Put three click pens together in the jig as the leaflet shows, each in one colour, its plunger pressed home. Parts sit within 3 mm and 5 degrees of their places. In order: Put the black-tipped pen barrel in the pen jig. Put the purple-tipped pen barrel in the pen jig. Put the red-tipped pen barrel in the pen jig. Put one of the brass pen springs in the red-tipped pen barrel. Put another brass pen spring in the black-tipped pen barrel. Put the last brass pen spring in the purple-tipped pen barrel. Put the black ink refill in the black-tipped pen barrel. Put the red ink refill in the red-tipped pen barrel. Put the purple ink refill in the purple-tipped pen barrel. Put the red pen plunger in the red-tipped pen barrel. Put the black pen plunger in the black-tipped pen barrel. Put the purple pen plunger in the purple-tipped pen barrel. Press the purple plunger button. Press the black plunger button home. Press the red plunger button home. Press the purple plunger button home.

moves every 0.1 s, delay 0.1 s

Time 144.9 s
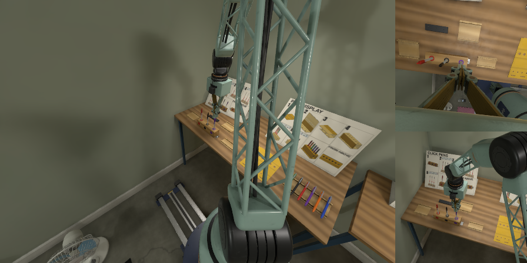C542 R530626438501600498560498420000e531459351

R500503500
R500503500
R500503500
hold
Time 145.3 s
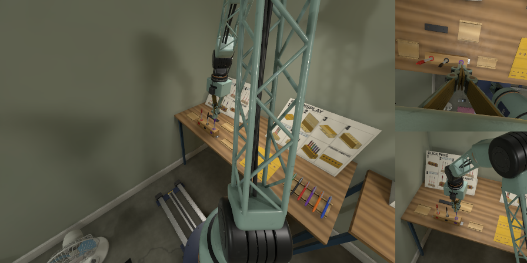C542 R530627438501600498560498420000e531459352

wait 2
R500500500
R501499501
R501497501
R500495501
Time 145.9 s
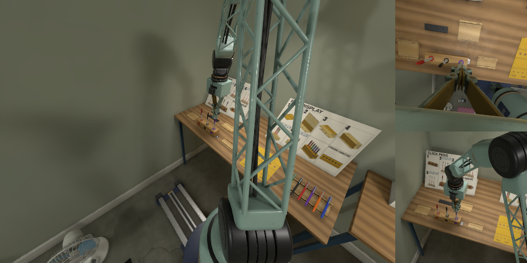C542 R531627438501600498560498420000e531459352

R498493501
R496493504
R491495511
R486497517
